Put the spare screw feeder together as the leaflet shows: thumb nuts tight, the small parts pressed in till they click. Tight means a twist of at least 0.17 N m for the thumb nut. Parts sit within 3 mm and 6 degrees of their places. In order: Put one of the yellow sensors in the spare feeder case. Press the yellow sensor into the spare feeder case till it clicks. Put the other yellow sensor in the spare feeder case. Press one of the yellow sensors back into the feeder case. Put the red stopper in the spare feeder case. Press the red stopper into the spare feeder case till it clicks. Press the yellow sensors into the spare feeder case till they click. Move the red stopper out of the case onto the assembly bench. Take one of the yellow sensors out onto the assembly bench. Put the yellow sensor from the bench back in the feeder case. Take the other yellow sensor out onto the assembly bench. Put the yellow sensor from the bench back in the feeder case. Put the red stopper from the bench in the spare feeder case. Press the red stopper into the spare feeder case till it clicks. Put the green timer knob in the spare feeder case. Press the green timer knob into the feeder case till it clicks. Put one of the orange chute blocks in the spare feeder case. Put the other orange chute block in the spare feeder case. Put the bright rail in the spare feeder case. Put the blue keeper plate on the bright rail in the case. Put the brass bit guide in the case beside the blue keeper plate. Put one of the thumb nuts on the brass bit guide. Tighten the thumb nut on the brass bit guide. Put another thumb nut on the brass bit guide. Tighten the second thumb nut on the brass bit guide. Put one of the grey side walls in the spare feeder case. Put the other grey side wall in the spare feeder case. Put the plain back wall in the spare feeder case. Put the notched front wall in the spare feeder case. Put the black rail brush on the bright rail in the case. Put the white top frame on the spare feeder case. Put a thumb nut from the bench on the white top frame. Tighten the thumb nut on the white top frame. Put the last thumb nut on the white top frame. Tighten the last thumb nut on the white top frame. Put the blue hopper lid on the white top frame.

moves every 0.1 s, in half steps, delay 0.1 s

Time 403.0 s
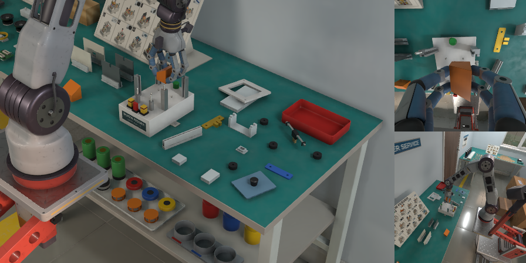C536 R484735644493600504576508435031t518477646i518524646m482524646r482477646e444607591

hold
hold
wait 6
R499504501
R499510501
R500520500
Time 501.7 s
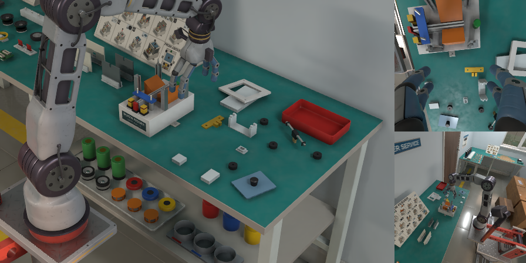C536 R505735632492599508571500570106t518439647i518561647m482560647r482438647e436648574

R532526509503502503500t500508500i500490500m500490500r500510500
R532526509503502503500t500506500i500489500m500489500r500510500
R530526511503502503500t500506500i500489500m500489500r500511500
R529526510503502503500t500506500i500489500m500495500r500511500
R528528511503502503500t500507500i500489500m500495500r500511500
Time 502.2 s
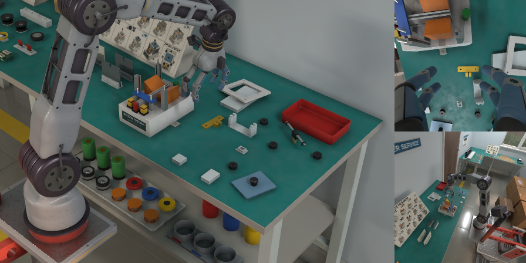C536 R513741634489599511572500569079t518450647i518545647m482546646r482454647e444651578

R527530508503502503500t500508500i500495500m500494500r500510500
R523534507t500508500i500495500m500490500r500510500
R517538505t500508500i500494500m500489500r500505500
R513544506t500509500i500491500m500488500r500505500
R512546505t500510500i500489500m500489500r500505500
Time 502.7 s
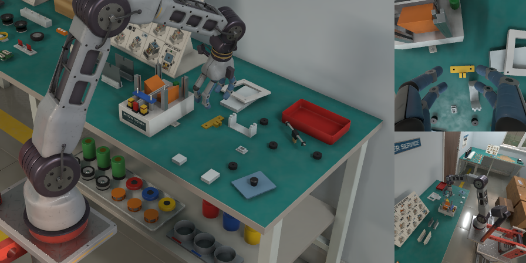C536 R518750636488598512573500569056t518463647i518535647m482533647r482466647e451654581

R509550502t500510500i500495500m500495500r500506500
R504550501t500505500i500495500m500495500r500506500
R501544501t500505500i500496500r500506500
R499530501t500503499i500495499m500496499r500504499
R499514501t500507499i500491498m500491498r500509498
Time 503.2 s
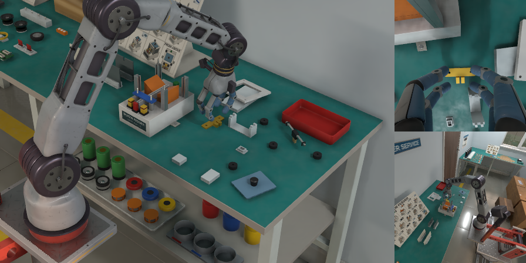C536 R519761636488598512573500569037t518473646i518526647m482525646r482474647e455657584

Rt500502500i500499500m500499500r500501500
Rt500502500i500496500m500497500r500504500
Rt500498501i500503501m500504501r500497501
hold
hold
hold
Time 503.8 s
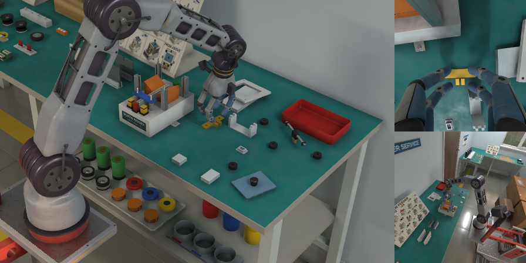C536 R519762637488599512573500569033t518475647i518524647m482524646r482476647e455657584

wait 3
R499510499501498499500t500501500i500499500m500499500r500501500
R500522497t500502500
R499526499t500504499i500495499m500496499r500505499
R500524500t500501500i500499500m500499500r500501500
R500518500
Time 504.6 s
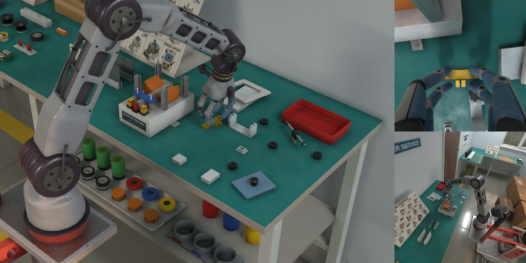C536 R519765636488598513572499569029t518478646i518522646m482523646r482478646e457657585

R500514500
R500508500i500501500r500499500
hold
hold
Rr500499501
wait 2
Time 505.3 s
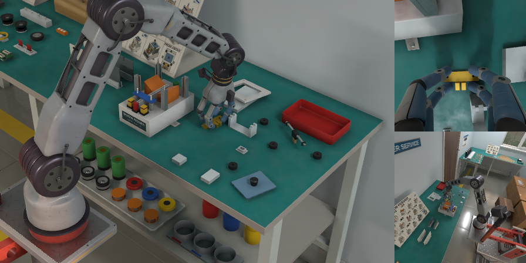C536 R519768636489599513572499569030t518477647i518523646m482523646r482477646e457658585

Rr500498501
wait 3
Rt500503499i500497500m500498500r500502500
Rt500504499i500496499m500497499r500504499
Rt500510497i500486496m500487496r500514496
R500502500t500517494i500476491m500476491r500525491
Rt500519492i500474488m500473488r500527488
Rt500492503i500510504m500504502r500496502
Rt500492505i500510506
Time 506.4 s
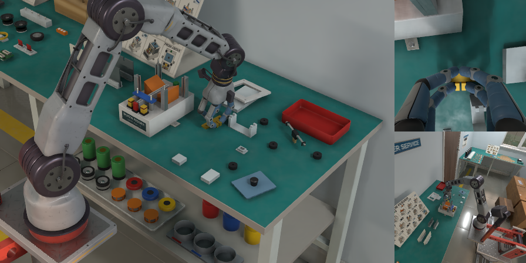C536 R519768636489599513572499569000t518492642i518504640m482516645r482484645e457658585

Rt500494504i500508505m500500501r500500501
Rt500507498i500491497m500488496r500511496
Rt500516493i500478490m500477491r500522491
Rt500519490i500473485m500470485r500529485
Rt500513493i500481489m500472486r500528486
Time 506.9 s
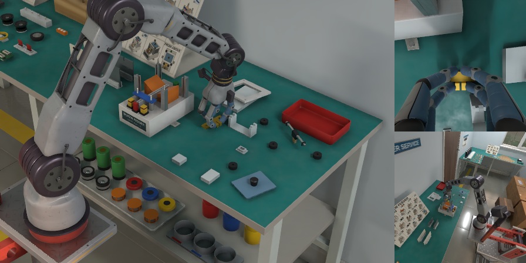C536 R519768636489599513572499569000t518492643i518503642m482516645r482484645e457658585

Rt500510495i500485492m500475488r500525488
Rt500509495i500487493m500477489r500524489
Rt500508496i500488494m500478490r500522490
Ri500489494
Rt500508496m500479490
Rt500507496m500479491r500521491
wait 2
Rt500508496i500488494m500478490r500522490
Rt500509495i500487493m500477489r500523489
Rt500510495m500476489r500524489
R500494500
R500484500
R498466496500506500500
R495450493500514500500
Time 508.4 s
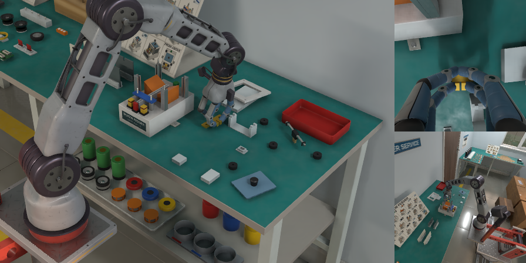C536 R519765636489599513573499569000t518492643i518503642m482516645r482484645e456657584

R491434489500522500500
R485428490500528500500
R479430487500532500500
R475440486500536500500
R469452483499536501500
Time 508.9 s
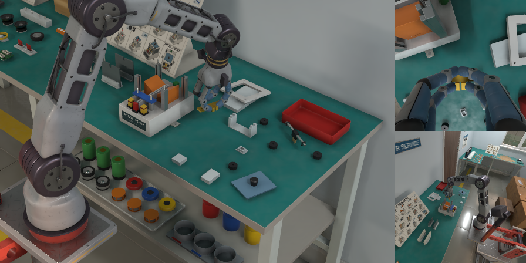C536 R515749633492599515587499549000t518492643i518503642m482516645r482484645e445651577

R465460485500536500500
R464466487500536500500
R464466487500538500500
R464468487501538501500
R464468487500536500500
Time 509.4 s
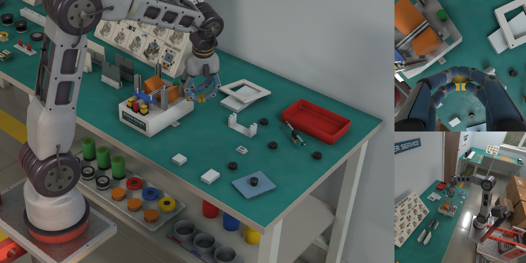C536 R506740630498598517598499519000t518492643i518503642m482516645r482484645e433647570

R464468487500536500500
R465468488499536501500
R464468487500536500500
R462470488500536500500
R461466487500538500500
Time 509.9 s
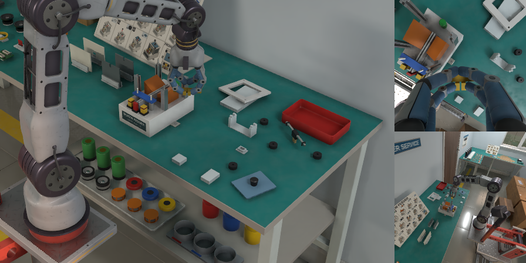C536 R497732627503598517599499487000t518492643i518503642m482516645r482484645e421645563

R461470490499538501500
R456472498500536500500
R448478507500534500500
R434482517500534500500
R426490526499534501500
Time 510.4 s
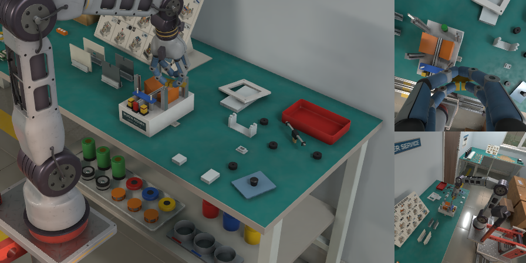C536 R485726627509598515590499457000t518492643i518503642m482516645r482484645e411644556

R421494532500534500500
R421500532501534501500
R432510528501528501500
R449528524500520503500
R471544517499512501500
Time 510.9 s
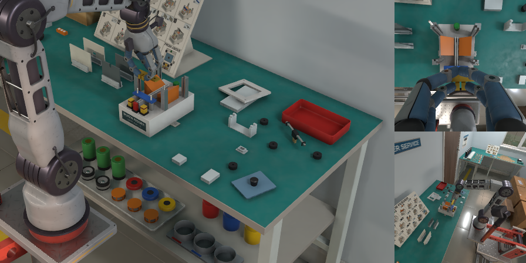C536 R468727635512598513577499436000t518492643i518503642m482516645r482484645e408645551

R488554508
R499548501
R501532499
R503516500
hold
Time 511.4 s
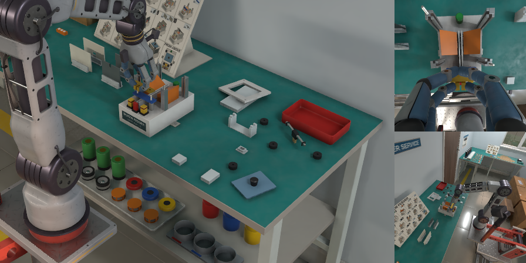C536 R467737636512599512575499434000t518492643i518503642m482516645r482484645e410645553

hold
hold
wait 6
R503504497503500500500
R505508497
R505510497
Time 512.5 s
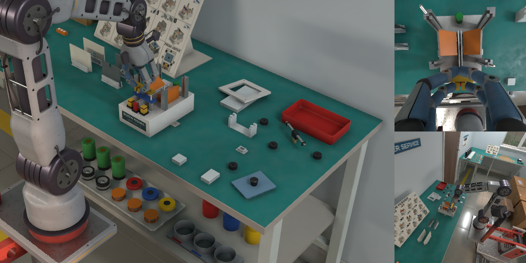C536 R467738635512598513575500434000t518492643i518503642m482516645r482484645e410645553

R503510500
hold
hold
R500500500
hold
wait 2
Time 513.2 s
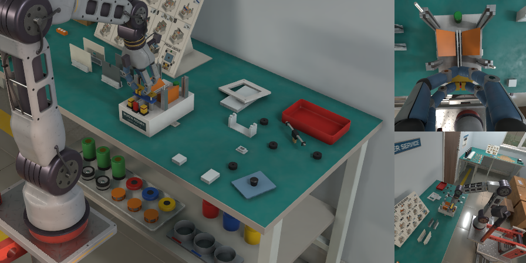C536 R468740635512598513575500434000t518492643i518503642m482516645r482484645e411644554

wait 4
R497500500500498500500
R497502500
R497504500
R500506500
R500506500
R501506499
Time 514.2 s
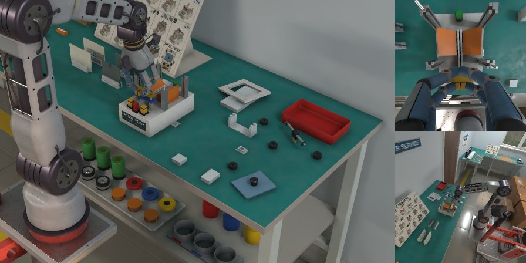C536 R467741635512598513576500435000t518492643i518503642m482516645r482484645e411644554

R500504500
R500502500
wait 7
R500502500
R501506499
R501510499
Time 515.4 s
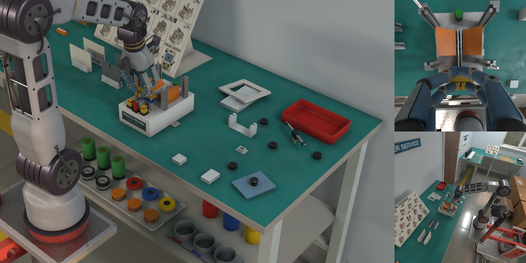C536 R467742635512598513576500435000t518492643i518503642m482516645r482484645e411644554

R500510500
R500510500
R500508500
hold
hold
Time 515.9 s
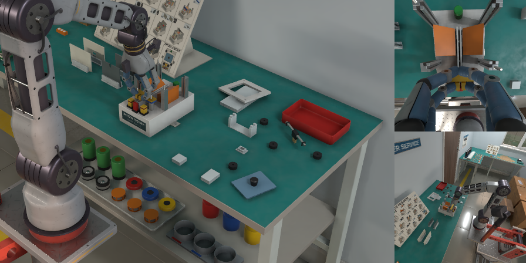C536 R467744635512598513576500435000t518492643i518503642m482516645r482484645e412644555

hold
hold
hold
hold
hold
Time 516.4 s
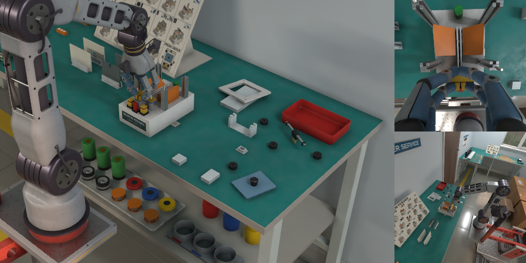C536 R467744635512598513576500435000t518492643i518503642m482516645r482484645e411644555

hold
R500502500
hold
hold
hold
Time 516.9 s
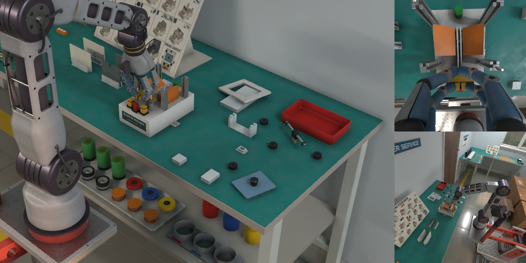C536 R467744635512598513576500435000t518492643i518503642m482516645r482484645e412644555

Rt500508496i500490494m500479490r500521490
Rt500501500i500499500m500487496r500512496
Rt500492503i500512504m500499500r500501500
Rt500488503i500517505m500504501r500496501
Rm500504501r500495501
Rm500504501
